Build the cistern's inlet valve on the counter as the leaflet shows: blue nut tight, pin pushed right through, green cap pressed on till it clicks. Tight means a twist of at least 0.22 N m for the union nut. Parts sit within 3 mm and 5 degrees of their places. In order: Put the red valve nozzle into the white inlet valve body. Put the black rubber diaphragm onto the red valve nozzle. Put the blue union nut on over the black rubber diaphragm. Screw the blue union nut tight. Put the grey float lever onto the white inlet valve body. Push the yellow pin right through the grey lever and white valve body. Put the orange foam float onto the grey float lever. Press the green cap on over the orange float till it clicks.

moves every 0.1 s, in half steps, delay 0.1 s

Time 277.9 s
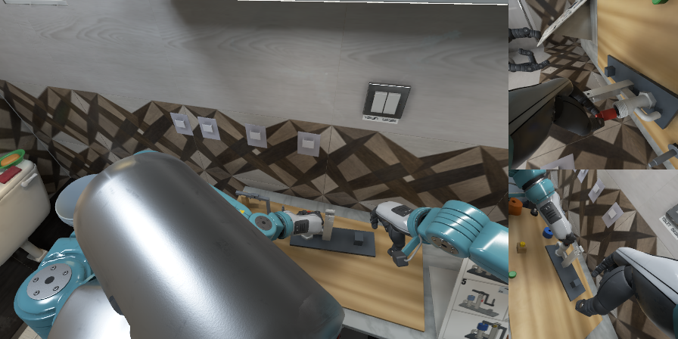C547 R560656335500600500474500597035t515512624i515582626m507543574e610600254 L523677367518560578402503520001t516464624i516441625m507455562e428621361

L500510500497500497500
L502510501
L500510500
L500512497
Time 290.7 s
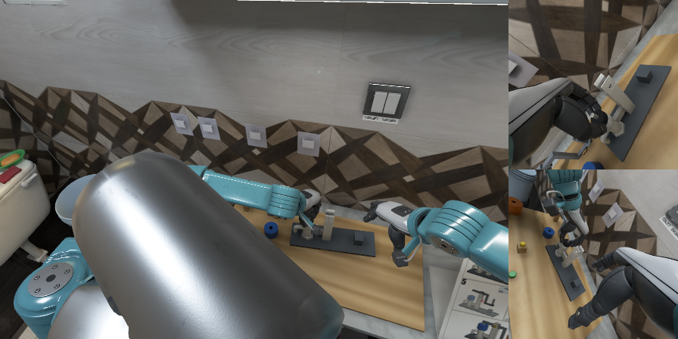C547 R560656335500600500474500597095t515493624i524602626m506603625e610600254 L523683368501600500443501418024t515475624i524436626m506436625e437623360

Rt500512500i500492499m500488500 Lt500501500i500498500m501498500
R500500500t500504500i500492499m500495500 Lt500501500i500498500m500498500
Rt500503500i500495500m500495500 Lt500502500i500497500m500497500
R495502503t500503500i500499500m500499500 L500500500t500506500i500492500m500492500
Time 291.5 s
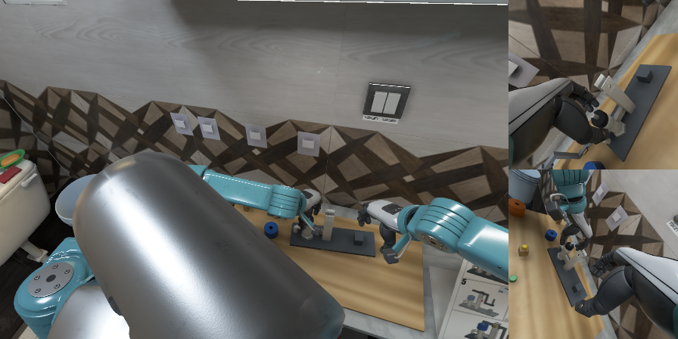C547 R553658340500600500469500595062t515510624i524586626m506587625e609600263 L523681368501600501443501418046t515484625i524423626m507424625e437622360

R413526551500482500500 L465442504500504500500e461460517
R411526552500484500500 L434444503499510502500e430460519
R410524554502484501500 L408452504499514502500e400468513
R411526552503482500500t500499500 L393462507499516502500e384472505
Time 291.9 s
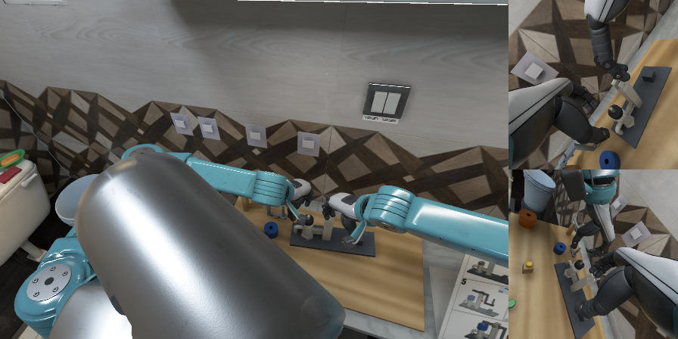C547 R536663349500600499459501591063t515508624i524586625m506586625e604600280 L514670369500600501440501420046t515484625i524422626m507423625e429616362

R413528551503482500500 L389468509500516500500e375474494
R413528551500482500500 L388470506499516502500e374474483
R413526554500482500500 L390468507499516502500e376474471
R414528552502484501500 L391468508499516502500e378474460
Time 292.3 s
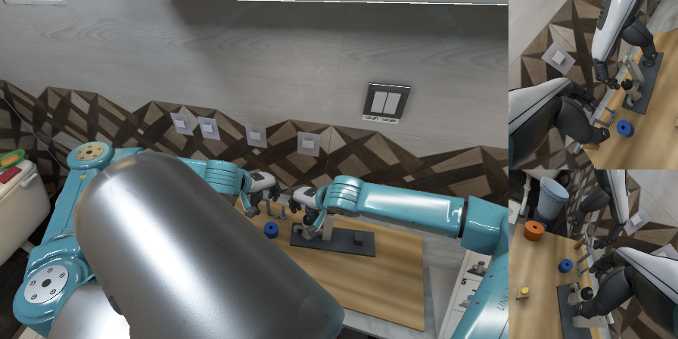C547 R515670362501600500445501584063t515508624i524586625m506586625e587604303 L487662370501600501430501429046t515484625i524422626m507423625e396609359

R420536549502484501500 L390468510499516502500e382476447
R430546543502486501500 L391468508499516502500e391478436
R446558535502488501500 L398470506499516502500
R460566524503492500500 L415478505499512502500
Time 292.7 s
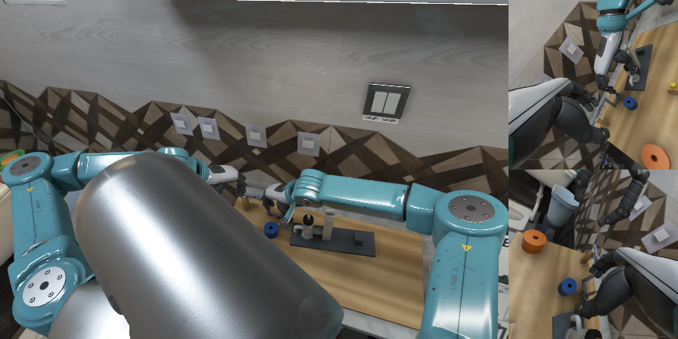C547 R499679371500600500437500577063t515508624i524586625m506586625e573611313 L465656371500600501422501438046t515484625i524422626m507423625e373605346

R475568516501496498500 L445496505499508502500
R488564508500498500500e475534507 L473510503
R497552503 L490510502
R502534501 L497504500
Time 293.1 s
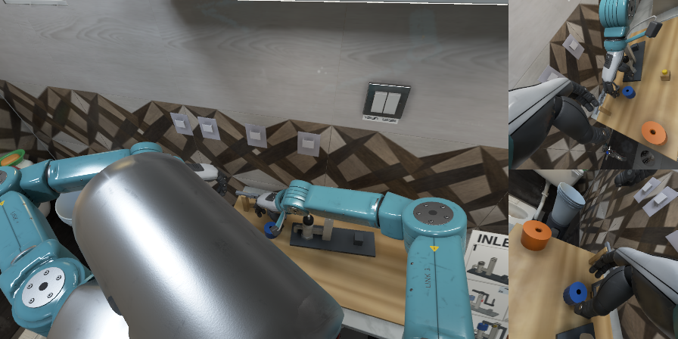C547 R495692373500600500435500576063t515508624i524586625m506586625e567618315 L457656372500600500419500441046t515484625i524422626m507423625e366605340

R502516501
hold
R500500500
hold
R501502498t500504500i500496500m500496500
R501510498t500505500i500495500m500495500
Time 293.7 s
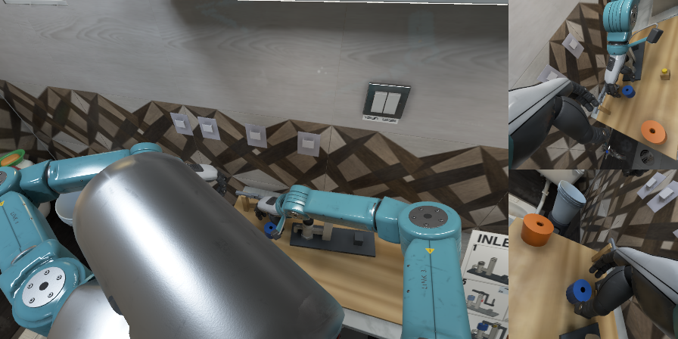C547 R495695373500600500435500576063t515508624i524586625m506586625e566620315 L457656372500600500420500441046t515484625i524422626m507423625e366605340

R500518500i500495500m500495500
R499526502t500504500i500495500m500495500
R500528500t500504500i500495500m500495500
R500524500t500504500i500495500m500495500
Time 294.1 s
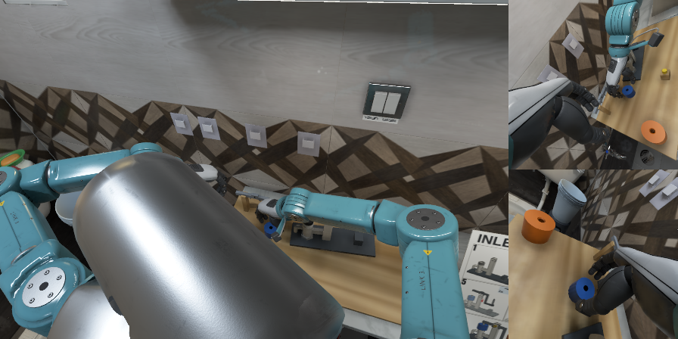C547 R495699373500600500435500576051t515513624i524579625m506580625e565623315 L457656372500600500420500441046t515484625i524422626m507423625e366605340

R500516500t500504500i500495500m500495500
Rt500504500i500495500m500495500
Rt500504500i500495500m500495500
Rt500504500i500495500m500495500
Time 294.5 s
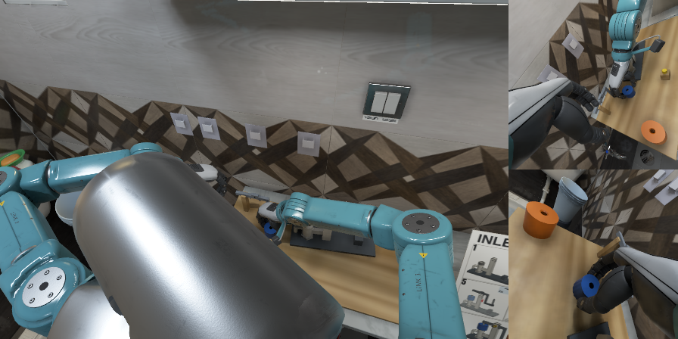C547 R495702373500600500435500576041t515518625i524573625m506574625e564625315 L457656372500600500420500441046t515484625i524422626m507423625e366605340

Rt500499500i500499500m501498500
Rt500506499i500498499m500498499
R500494500t501514498i499495499m500495498
R500474500t501521496i499492498m500492497
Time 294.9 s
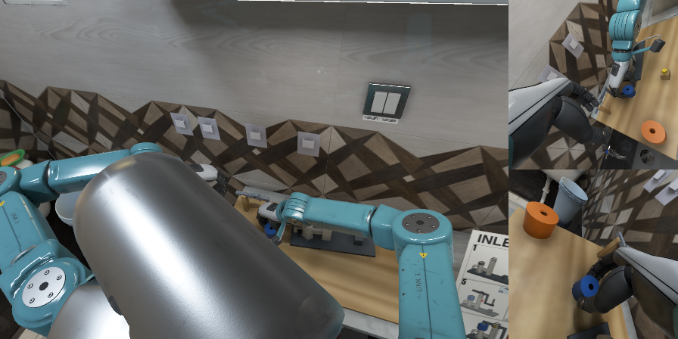C547 R495701373500600500435500576038t515519624i524571625m506572625e565624315 L457656372500600500420500441046t515484625i524422626m507423625e366605340

R503450500t501519496
R511422499500504500500t501519496i499490498m500490497e527448500
R522404496500508500500e538434493
R543404493500516500500
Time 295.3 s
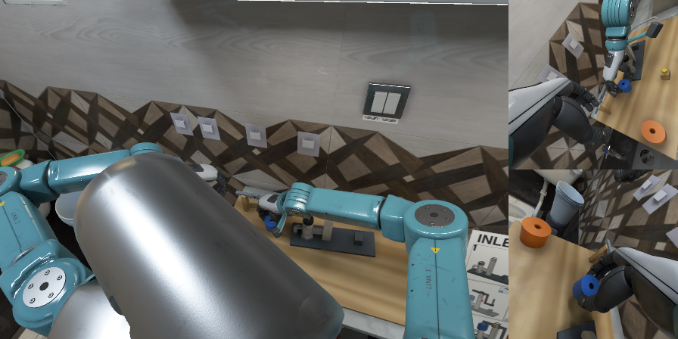C547 R498686372500600501437500578036t515520624i524571625m506572625e570615314 L457656372500600500420500441046t515484625i524422626m507423625e366605340

R563414489500522500500
R583430485500530500500
R591450484499532502500
R585482485497530500500e551482457
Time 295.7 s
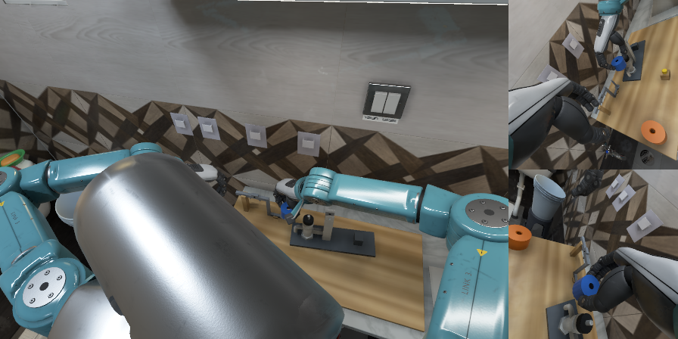C547 R514671370500600501454499589036t515520624i524571625m506571625e583606306 L457656372500600500420500441046t515484625i524422626m507423625e366605340

R566508489498524499500
R534526495
R510530498498504499500
R503520500
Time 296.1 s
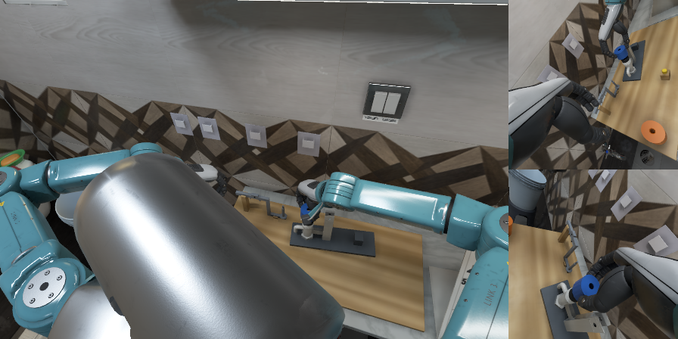C547 R523674368500600500464500593036t515520624i524571625m506571625e588608302 L457656372500600500420500441046t515484625i524422626m507423625e366605340

R500506500
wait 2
R500500500
R500504500
R500508500t503519496
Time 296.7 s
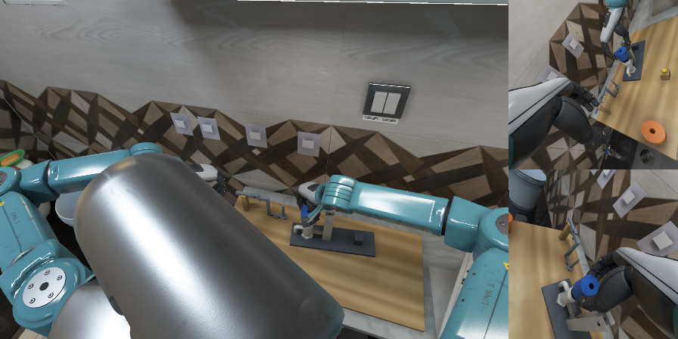C547 R523675368500600500464500593036t515520624i524571625m506571625e588608302 L457656372500600500420500441046t515484625i524422626m507423625e366605340

R500512500
R500512500
R500510500
R500510500
